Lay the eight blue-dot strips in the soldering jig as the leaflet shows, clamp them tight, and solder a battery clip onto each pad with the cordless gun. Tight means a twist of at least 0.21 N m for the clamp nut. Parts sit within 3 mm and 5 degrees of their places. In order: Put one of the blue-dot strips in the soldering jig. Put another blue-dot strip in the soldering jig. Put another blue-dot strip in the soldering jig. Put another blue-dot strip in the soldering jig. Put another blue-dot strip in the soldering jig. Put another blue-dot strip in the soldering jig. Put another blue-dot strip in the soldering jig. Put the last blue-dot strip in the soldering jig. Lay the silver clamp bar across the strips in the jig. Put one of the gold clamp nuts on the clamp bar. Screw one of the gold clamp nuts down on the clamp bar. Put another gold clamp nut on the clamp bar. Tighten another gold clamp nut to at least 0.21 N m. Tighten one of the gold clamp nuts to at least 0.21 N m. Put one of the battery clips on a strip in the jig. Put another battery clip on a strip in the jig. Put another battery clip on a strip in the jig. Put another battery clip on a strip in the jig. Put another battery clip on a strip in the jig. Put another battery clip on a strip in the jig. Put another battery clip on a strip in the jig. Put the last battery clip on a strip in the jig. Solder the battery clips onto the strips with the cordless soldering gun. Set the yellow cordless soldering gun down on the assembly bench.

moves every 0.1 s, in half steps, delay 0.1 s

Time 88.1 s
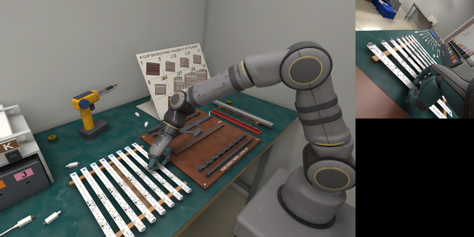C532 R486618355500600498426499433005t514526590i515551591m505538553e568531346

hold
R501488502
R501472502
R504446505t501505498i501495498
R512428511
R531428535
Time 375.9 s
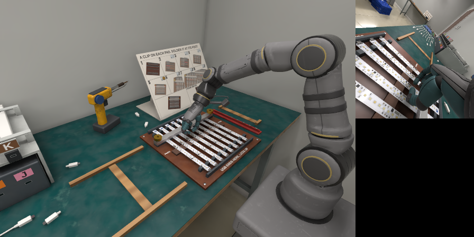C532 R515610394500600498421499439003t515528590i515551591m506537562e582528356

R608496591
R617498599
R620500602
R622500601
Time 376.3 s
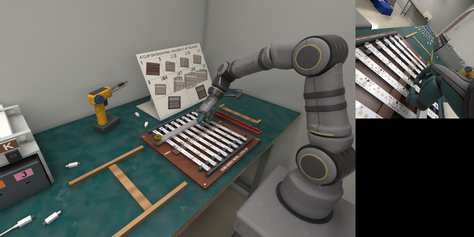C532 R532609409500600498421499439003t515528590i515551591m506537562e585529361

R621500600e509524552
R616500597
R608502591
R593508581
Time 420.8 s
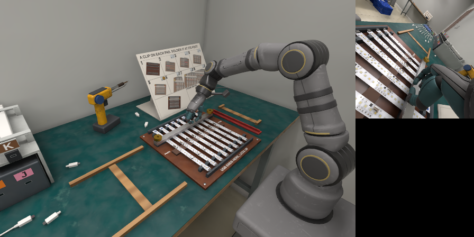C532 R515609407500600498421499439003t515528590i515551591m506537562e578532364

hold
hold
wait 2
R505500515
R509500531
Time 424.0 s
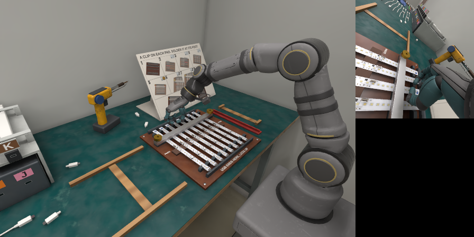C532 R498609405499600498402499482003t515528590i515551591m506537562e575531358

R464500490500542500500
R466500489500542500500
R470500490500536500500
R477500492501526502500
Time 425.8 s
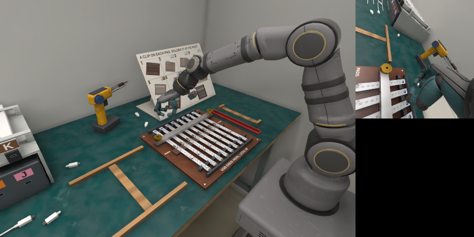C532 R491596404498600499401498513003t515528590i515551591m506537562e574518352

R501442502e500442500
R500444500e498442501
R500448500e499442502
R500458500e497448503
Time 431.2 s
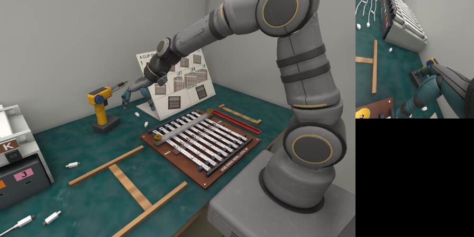C532 R468584395498600499401498512081t513490603i517587605m503589605e550505344

R476500509500522513500t499500500
R467500514501532516500
R460502514497540520500
R460502514496544522500
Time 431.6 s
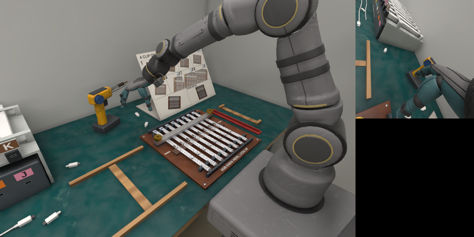C532 R464584397492600499403493524081t512490603i518588605m503589605e549505344

R464504513494548523500t501500500
R470504511493548525500
R474506510490548524500
R478506509488548524500
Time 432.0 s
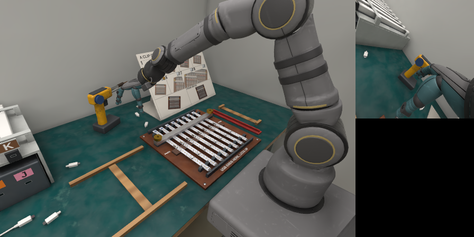C532 R459585398480598499414483547081t513490603i518588605m503589605e547505343

R481506506487548525500
R483506505487548525500
R487508506487548525500
R489508505487546525500
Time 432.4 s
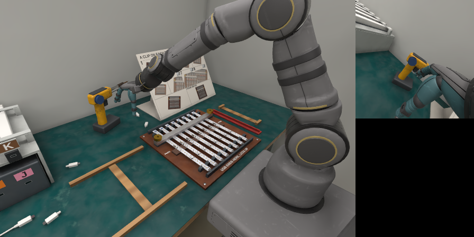C532 R456586399467594499431477569081t513490603i518588605m503589605e546506342

R490510507485546527500
R492508507485546527500
R492508509486546529500
R492506509488544529500
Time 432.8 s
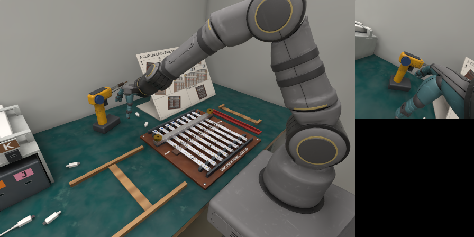C532 R454587400454589502454475585081t513490603i518588605m503588605e544507342

R492506509489544533500
R491506511489542533500
R490506509490542536500
R488504510492540536500
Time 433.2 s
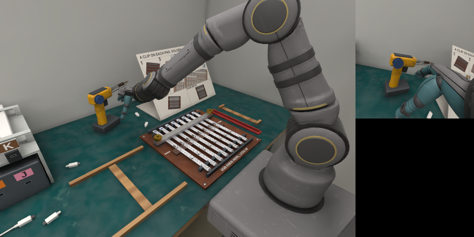C532 R453588401442581509479475595081t513490603i518588605m503588605e542508344

R488506510492538538500
R486504510493536540500
R486506510494536542500
R484506509494534543500
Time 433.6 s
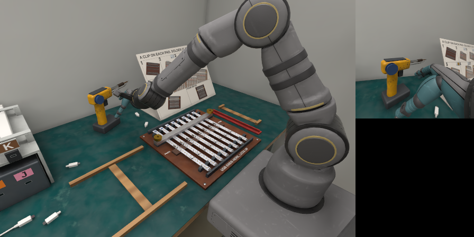C532 R450589403429568519504477597081t513490603i518588605m503588605e539511345

R483510507495532545500
R483512507495530545500
R485512506495530547500
R485514506495528547500
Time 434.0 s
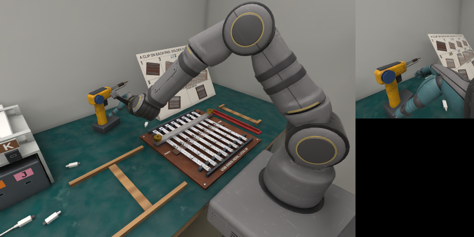C532 R447590404419551530525484595081t513490603i518588605m503588605e533516347

R487514506495526545500
R489514505496524543500
R491512505496518535500
R493508504497514526500
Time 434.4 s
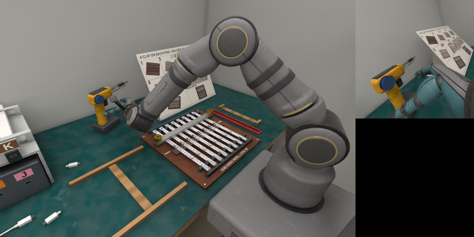C532 R444592405414532540541494591081t513490603i518588605m503588605e528522348

R497506503499508517500
hold
R501500502499502504500
hold
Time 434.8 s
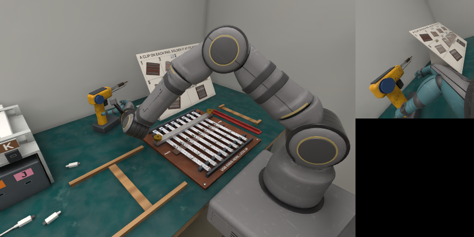C532 R443593405414524544545499589081t513490603i518588605m503588605e526524348

hold
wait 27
R501500502
R493502504
R484504509
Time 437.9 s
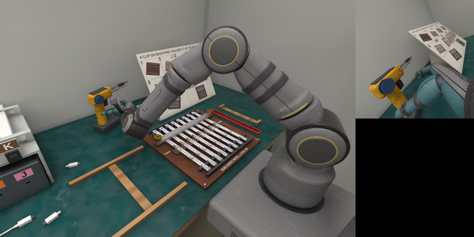C532 R443592405414524544546500589081t513490603i518588605m503588605e526524348

R471508515
R462512520
R455514524
R452514527
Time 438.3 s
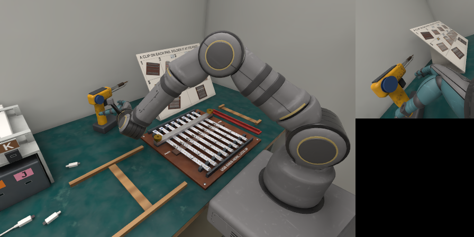C532 R438594408414524545546499589081t513490603i518588605m503588605e523529350

R454514526
R457512525
R464510519
R473506514
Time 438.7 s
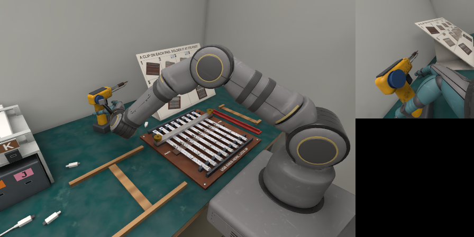C532 R432596411414524545546500589081t513490603i518588605m503588605e521534351

R484504509
hold
hold
hold
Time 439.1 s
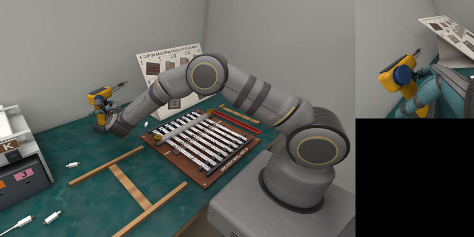C532 R428597413414524544546499589081t513490603i518588605m503588605e519538351

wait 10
Rt500502500i500499500m500499500
Rt502517501i501497500m500486500
Rt503526502i501485503m500481500
Rt503532502i501480503m499487503
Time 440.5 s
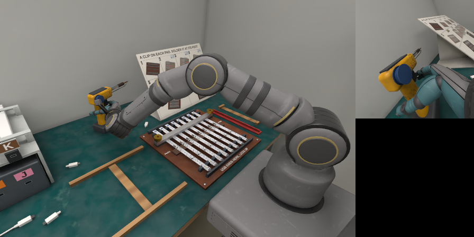C532 R428597413414524544546499589065t515503605i518583605m503578605e519538351

Rt504532497i500481502m500484499
Rt504531494i500480500m500484498
Rt503534490i500480499m501482496
Rt501533490m500485497
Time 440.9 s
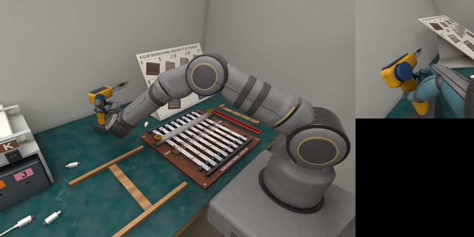C532 R428597412414524544545500589035t518520606i519573607m503561605e519538351

Rt500532489i500481499m501485496
Rm500485495
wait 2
R501496504
R501492504
R501484504
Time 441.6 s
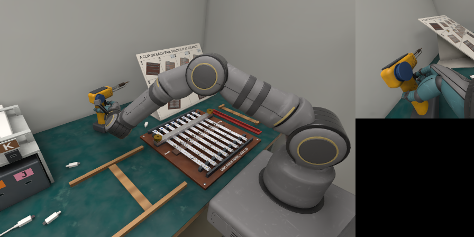C532 R428597413414524544546499589034t517519606i520572607m502560605e519538351

R501478504
R502468501
R502462501
R502454501
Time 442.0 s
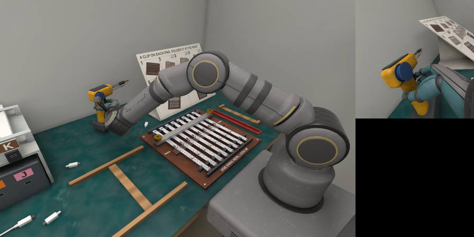C532 R428593413414524544546500589034t517519606i520572607m502560605e520536351

R502450501
R502448501
R502452501
R502456501
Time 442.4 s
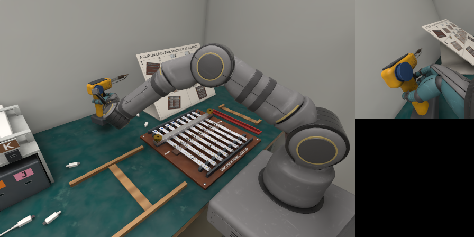C532 R428586413414524544546500589034t517519606i520572607m502560605e522532351

R502462499
R502468499
R502476501
hold
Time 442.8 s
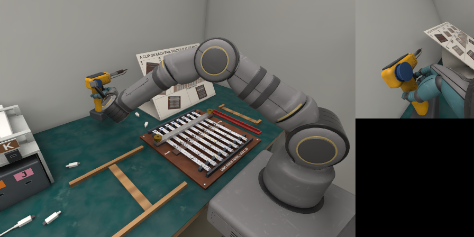C532 R428582413414524544546500589034t517519606i520572607m502560605e523529350

R502490501
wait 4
R502496501
R504496501
hold
hold
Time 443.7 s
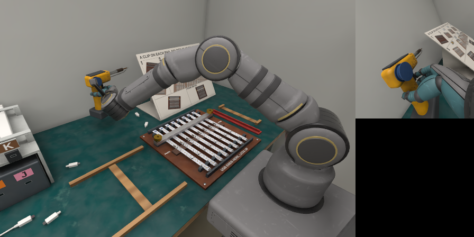C532 R428581413414524544546500589034t517519606i520572607m502560605e524529350

hold
hold
R502494493501502502500
R504490484499504504500
R505486469498506507500
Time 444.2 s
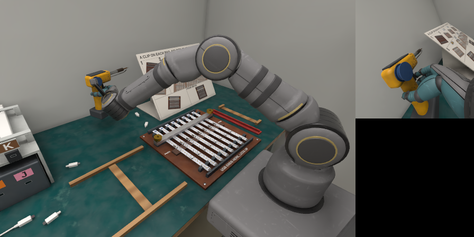C532 R428581413414524545546500589034t517519606i520572607m502560605e524528350

R506484458495510510500
R507480446494512514500
R507476433493516519500
R508472421492518521500
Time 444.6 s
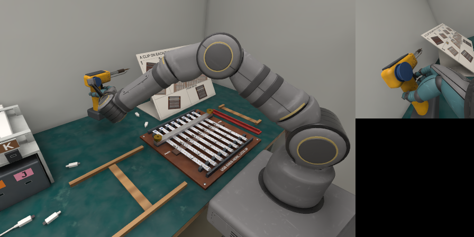C532 R429578406415520548550505586034t517519606i520572607m502560605e524526347

R511468411491522526500
R521466408488524529500
R531466414487528533500
R539470434485530534500
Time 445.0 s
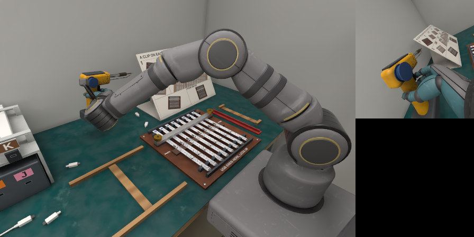C532 R431574393419512557558516580034t517519606i520572607m502560605e523524341

R541474456486530536500
R545480476486530536500
R549484490486532538500
R554484499486532538500
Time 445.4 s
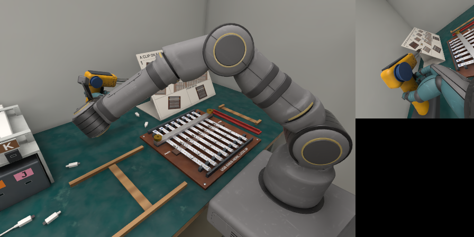C532 R437570386427502569565534568034t516519606i520572607m502560605e524522339

R557484504486532538500
R559484508484532538500
R559484508484532538500
R559484508484532538500
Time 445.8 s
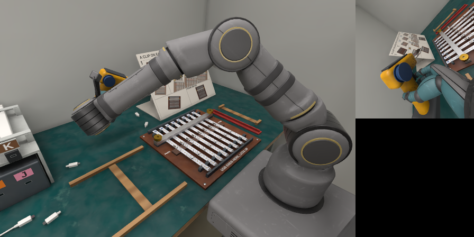C532 R445568387440495580567552553034t516520606i520572607m502561605e527519339

R559486508486530536500
R559486508486530536500
R559484508486530536500
R557484508484532538500
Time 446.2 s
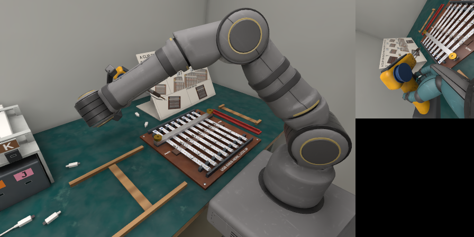C532 R454565388455491589563568538034t515520606i520572607m502561605e530516340

R557482508484532538500
R557482508484532538500
R557482510486532538500
R557482510486532538500
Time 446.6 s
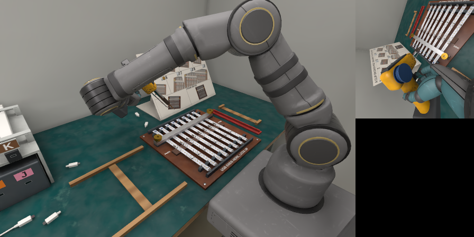C532 R463563389472492596553582522034t514520606i521572607m502561605e535512340

R557482510486532536500
R557482510484532538500
R559482508484530538500
R559482510484530538500
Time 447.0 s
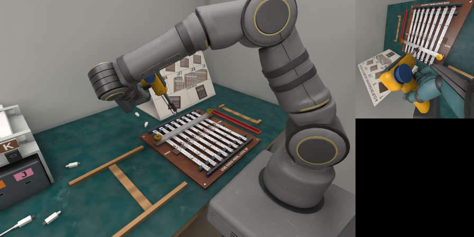C532 R472561391490496599538592508034t514520606i521572607m502562605e541508340

R559480508484532538500
R557480508484532538500
R557480510486532538500
R559480510486530536500
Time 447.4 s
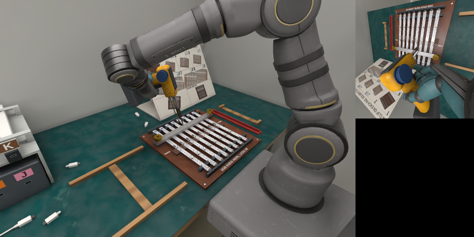C532 R481558392506504600519598495034t513520606i521572607m502562605e549504338

R562482511486530536500
R559484510485528534500
R553488509486526531500
R542494508490524528500
